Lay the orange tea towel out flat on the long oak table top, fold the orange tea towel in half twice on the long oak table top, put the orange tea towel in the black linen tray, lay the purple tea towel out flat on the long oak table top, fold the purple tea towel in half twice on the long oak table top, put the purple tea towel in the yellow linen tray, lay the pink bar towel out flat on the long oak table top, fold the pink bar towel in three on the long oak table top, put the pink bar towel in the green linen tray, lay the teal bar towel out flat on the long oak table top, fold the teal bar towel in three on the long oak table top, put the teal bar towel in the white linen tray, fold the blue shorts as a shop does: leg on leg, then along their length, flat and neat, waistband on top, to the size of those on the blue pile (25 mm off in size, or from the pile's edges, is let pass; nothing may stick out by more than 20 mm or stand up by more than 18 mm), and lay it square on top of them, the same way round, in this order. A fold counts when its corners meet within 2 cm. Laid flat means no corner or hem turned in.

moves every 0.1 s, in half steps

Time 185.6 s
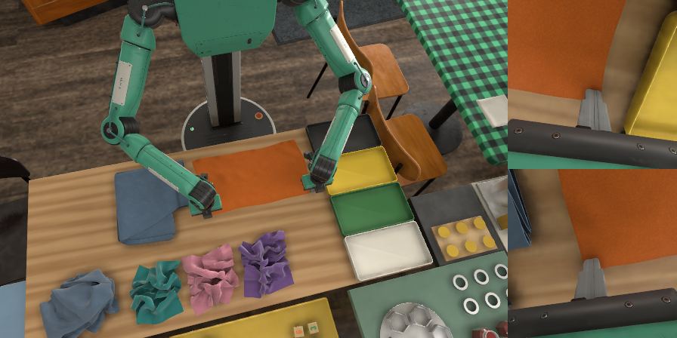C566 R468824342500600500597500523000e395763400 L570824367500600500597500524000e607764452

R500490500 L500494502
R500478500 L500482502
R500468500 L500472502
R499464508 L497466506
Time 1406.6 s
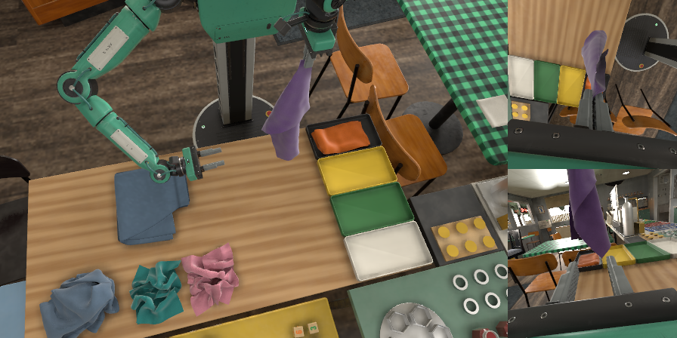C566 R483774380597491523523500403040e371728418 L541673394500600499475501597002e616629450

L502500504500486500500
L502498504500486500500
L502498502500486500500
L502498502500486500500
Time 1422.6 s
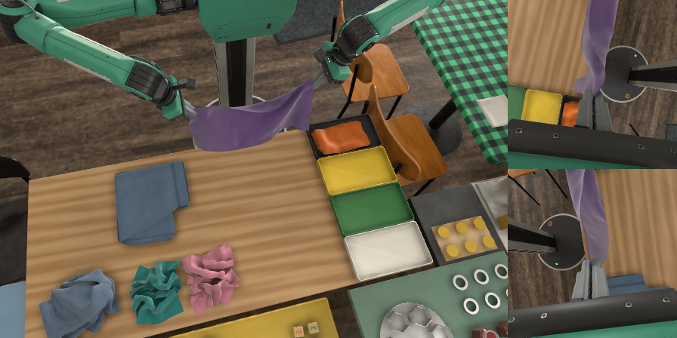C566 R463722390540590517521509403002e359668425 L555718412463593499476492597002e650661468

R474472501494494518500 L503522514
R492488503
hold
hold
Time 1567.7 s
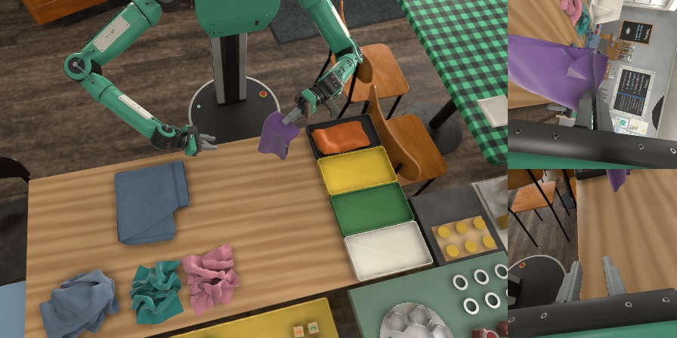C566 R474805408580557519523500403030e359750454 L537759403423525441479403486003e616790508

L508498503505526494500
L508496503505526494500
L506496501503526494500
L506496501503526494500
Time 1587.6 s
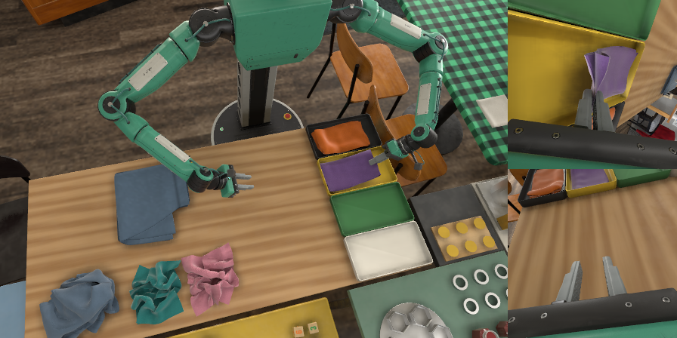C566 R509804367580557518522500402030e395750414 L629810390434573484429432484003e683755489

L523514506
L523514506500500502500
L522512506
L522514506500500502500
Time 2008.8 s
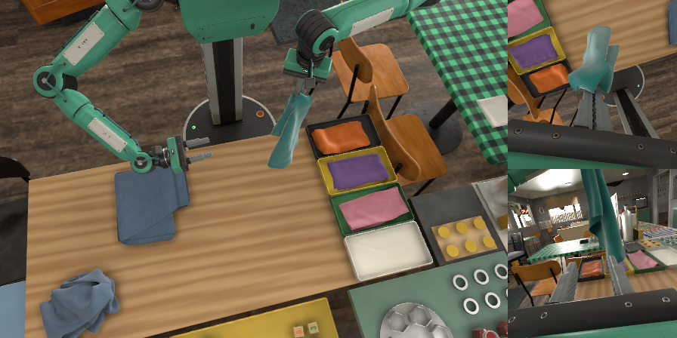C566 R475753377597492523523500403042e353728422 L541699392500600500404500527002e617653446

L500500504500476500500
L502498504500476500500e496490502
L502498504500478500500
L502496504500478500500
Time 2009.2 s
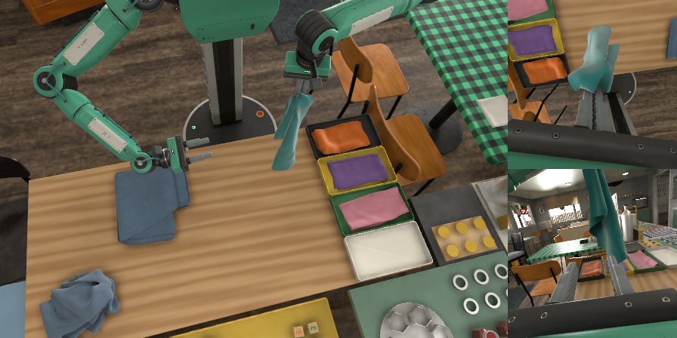C566 R475753377597492523523500403042e353728422 L541699392500600500400500509002e616651446

L502498502500476500500
L502498502498476500500
L502498502498476500500
L502498504500476500500
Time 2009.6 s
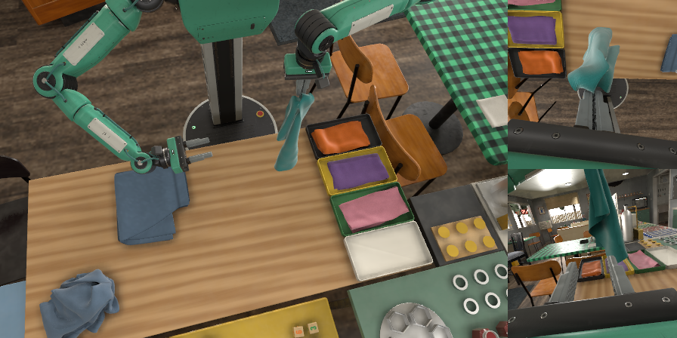C566 R475753377597492523523500403042e353728422 L541699392501600500400501492002e616650447

L500498504500478500500
L500498504500480500500
L502498502500486500500
hold
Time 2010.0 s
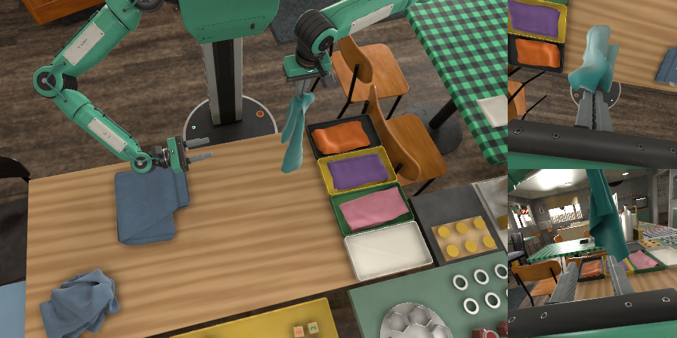C566 R475753377597492523523500403042e353728422 L541698392501600500403501477002e616649447

hold
hold
hold
hold
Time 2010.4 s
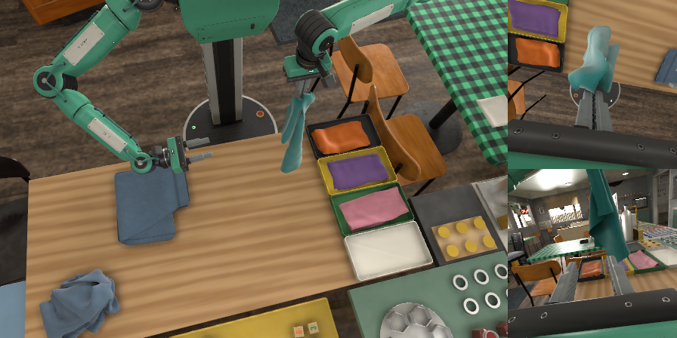C566 R475753377597492523523500403042e353728422 L541699392501600500403501477002e616649447

hold
hold
hold
hold
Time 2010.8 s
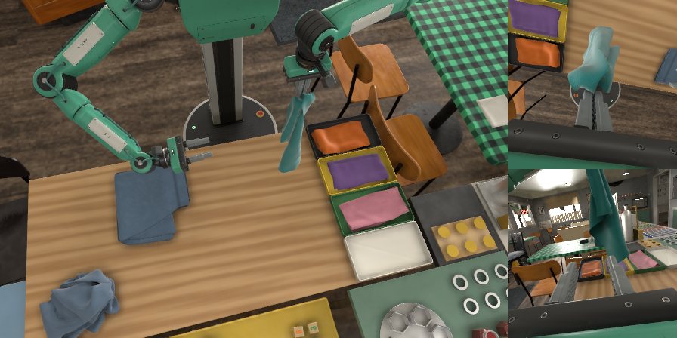C566 R475753377597492523523500403042e353728422 L541699392501600500403501477002e616649447

hold
hold
hold
hold
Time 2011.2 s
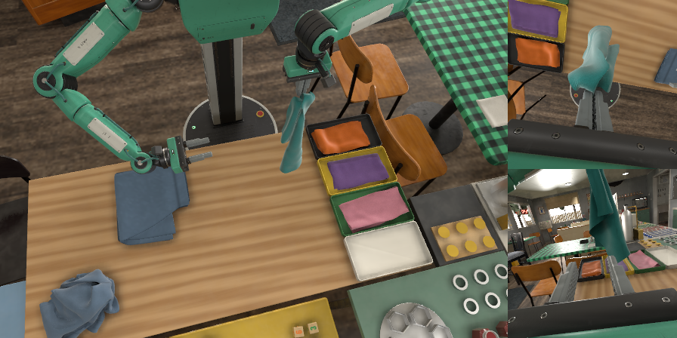C566 R475753377597492523523500403042e353728422 L541699392501600500403501477002e616649447

hold
hold
hold
hold
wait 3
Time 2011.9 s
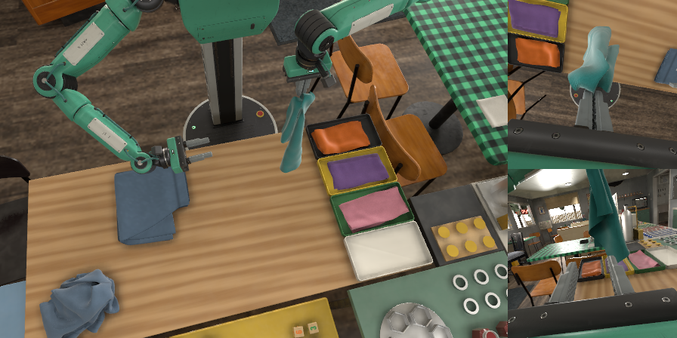C566 R475753377597492523523500403042e353728422 L541699392501600500403501477002e616649447

hold
hold
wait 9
R506496505 L500498504500492500500
R508496505500500498500 L500498504500484500500
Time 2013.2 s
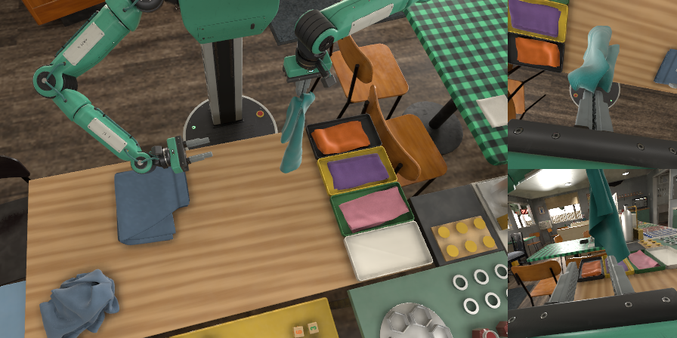C566 R475752378597492523523500403042e353728422 L541699392501600500403501475002e616648447

R510494503 L502498504498482500500
R510494503 L502498502498482500500
R510492503 L502498502500480500500
R510494503500500498500 L502498504500480500500
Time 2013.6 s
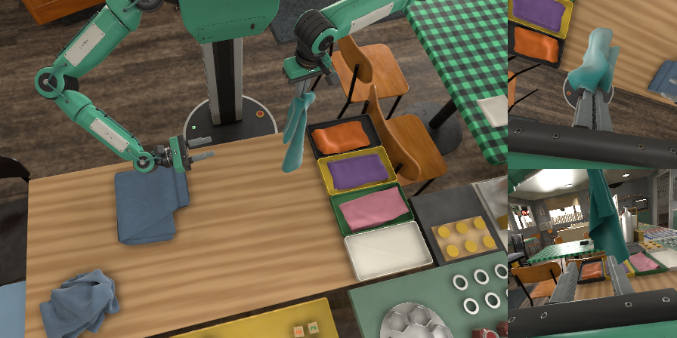C566 R477751378597491523523500403042e354728421 L541699392501600500408501462002e615648447

R510494503 L502498504500482500500
R510494505 L502500504500482500500e498492502
R510492503 L502498502500482502500e496492502
R510492503 L502498502500482500500
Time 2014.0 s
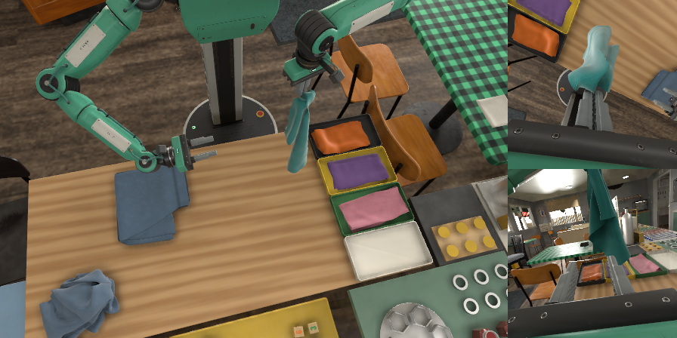C566 R479750378597490523523500403042e355729420 L541699392500600500414501450002e615646448

R510492503500500498500 L502498502500480500500
R510494501 L500498504498480500500
R510494501 L500498504498482500500
R510492503 L502498502500482500500
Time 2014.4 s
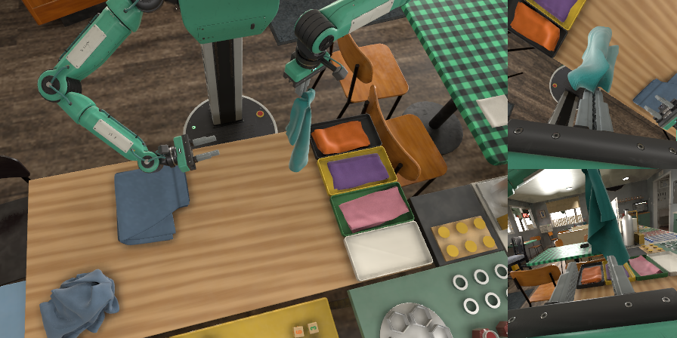C566 R481749378597489523523500403042e356730420 L541699392501600500422500438002e615645449

R510494503500500498500 L502498502500482500500
R508496503 L502498504500482500500
R510496503 L502498504500480500500
R510492501 L500498504500480500500
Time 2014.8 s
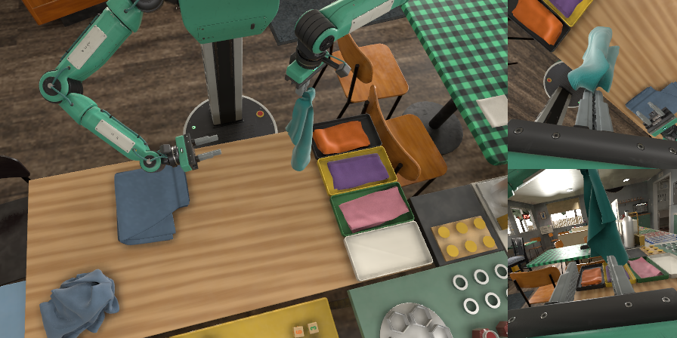C566 R482749378597489523523500403042e357731419 L541698392501600500431501427002e615644449

R510492501500500498500 L500498502500482500500
R510494503 L502498502500482500500
R510494503 L502498502500482500500
R512492503 L500498504498482500500
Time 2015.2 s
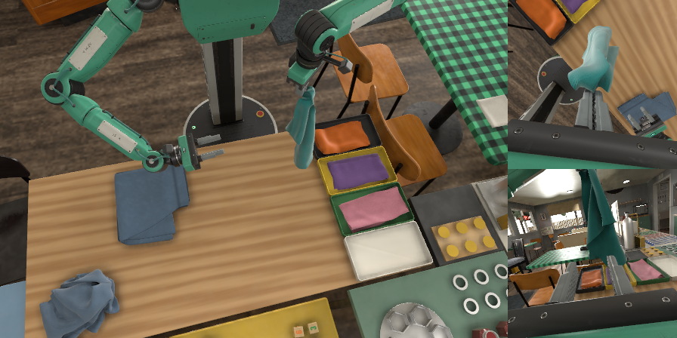C566 R484748378596488523524500403042e358731418 L541698392501600501442501419002e614643449

R512494505500500498500 L500500504498482500500
R510496505 L502498504500482500500
R510496503 L502498504500482500500
R512494501500500498500 L502498502500482500500
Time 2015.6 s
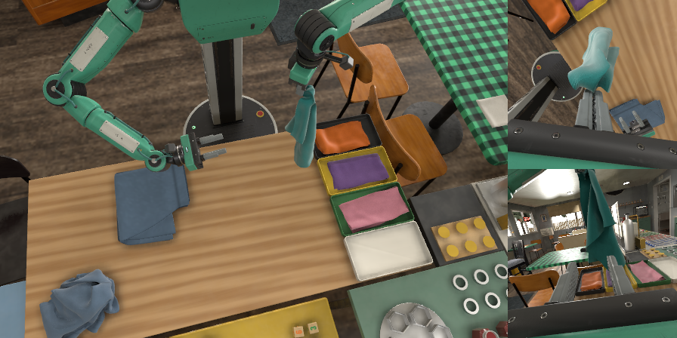C566 R486747378596487523524500403042e359732417 L541698392501600500453500412002e614642450

R512494501 L502500504500482500500
R512494503 L502498504500482500500
R510494503 L502498504500482500500
R510494503500500498500 L500498504500482500500
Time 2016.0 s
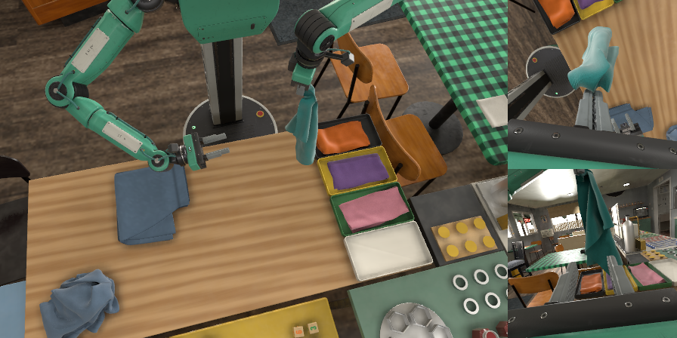C566 R489746378596486523524500403042e361733417 L541698392501600500466501406002e614641450

R510496501 L500498502500482500500e496492502
R512496501500500498500 L502498502498482500500e496490504
R512494503 L502498502498482500500
R512494505 L502498504500482500500
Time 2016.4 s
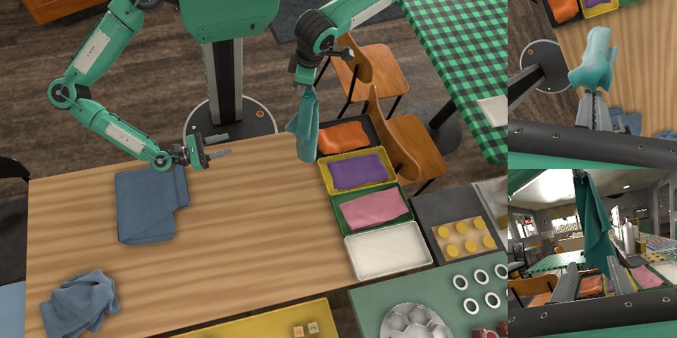C566 R491745378596484523524500403042e362734416 L541698392501600500479500402002e613639451

R512494503500500498500 L502498504500482500500
R512494501 L502498502500482500500
R512496501e509500491 L500498502500482500500
R512496503e509500491 L500498502500482500500
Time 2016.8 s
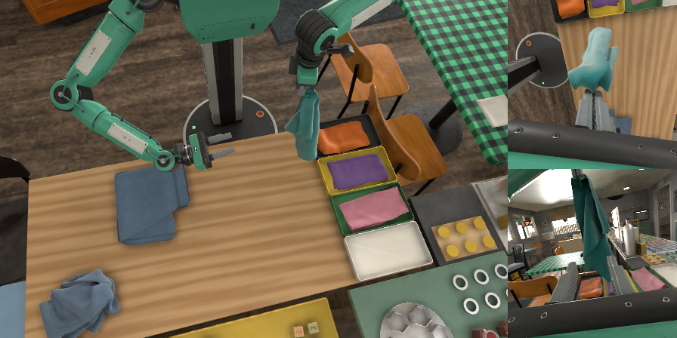C566 R493744378596483523524500403042e364735415 L541698392501600500492500400002e612638451

R508496503500500498500e507502495
hold
hold
hold
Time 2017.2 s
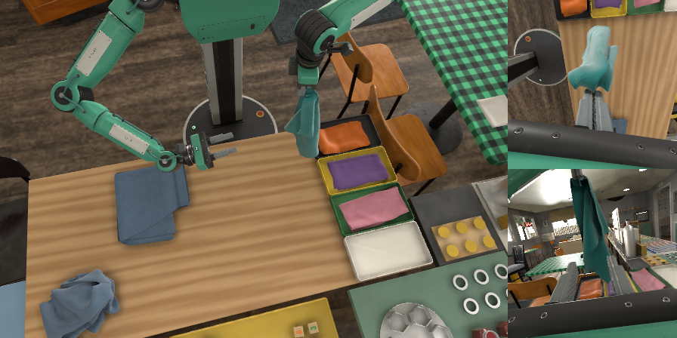C566 R494744378596482523524500403042e365735414 L541698392501600500496500400002e612638452

hold
hold
hold
hold
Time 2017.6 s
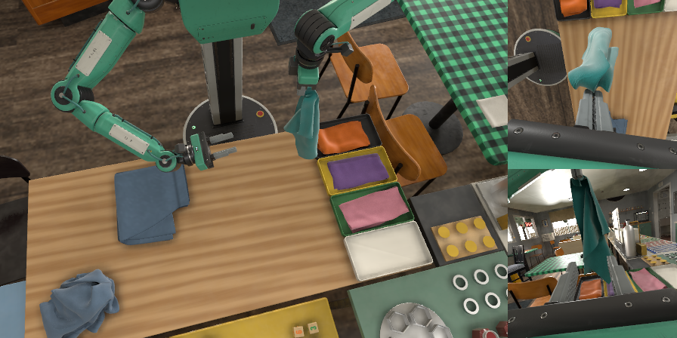C566 R494744378596482523524500403042e365735414 L541698392501600500496500400002e612638452

hold
hold
hold
hold
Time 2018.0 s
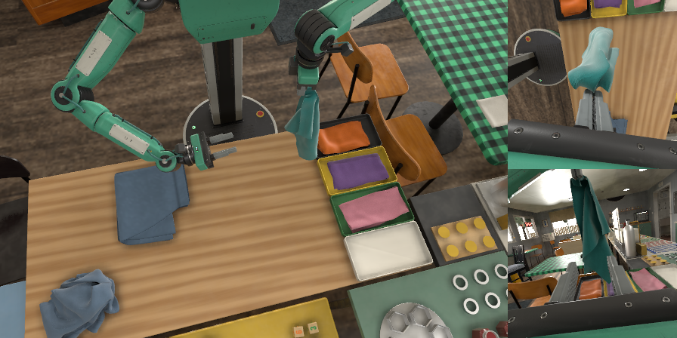C566 R494744378596482523524500403042e365735414 L541698392501600500496500400002e612638452

hold
hold
hold
hold
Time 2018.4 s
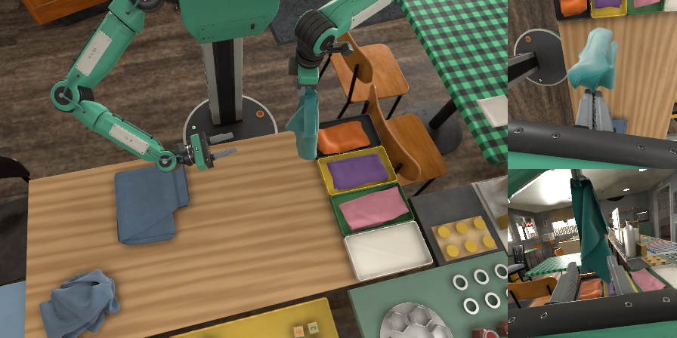C566 R494744378596482523524500403042e365735414 L541698392501600500496500400002e612638452

hold
hold
hold
hold
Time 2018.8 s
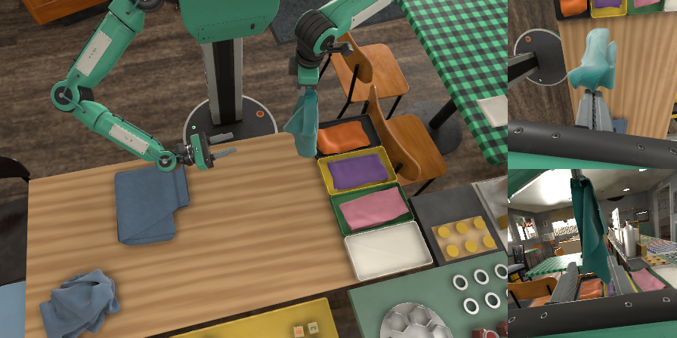C566 R494744378596482523524500403042e365735414 L541698392501600500496500400002e612638452

hold
hold
hold
hold
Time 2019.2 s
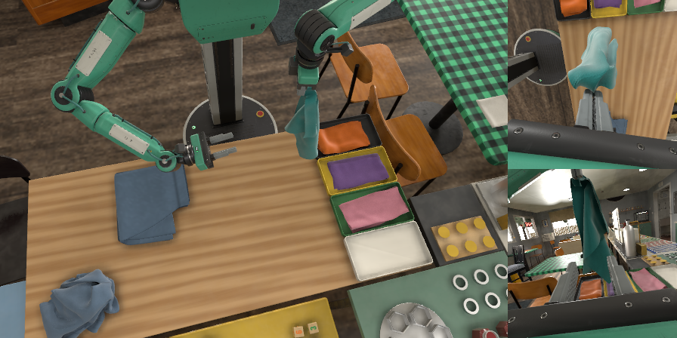C566 R494744378596482523524500403042e365735414 L541698392501600500496500400002e612638452

hold
hold
hold
hold
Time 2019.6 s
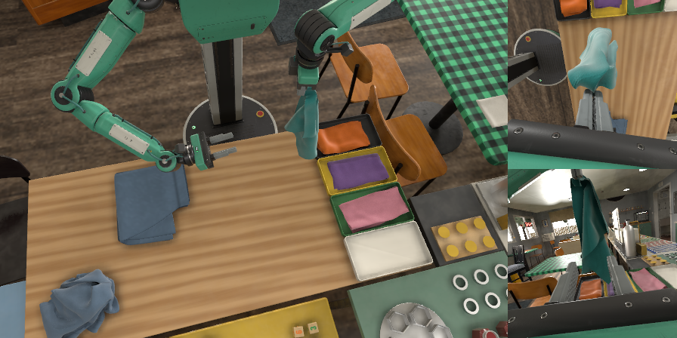C566 R494744378596482523524500403042e365735414 L541698392501600500496500400002e612638452

hold
hold
hold
hold
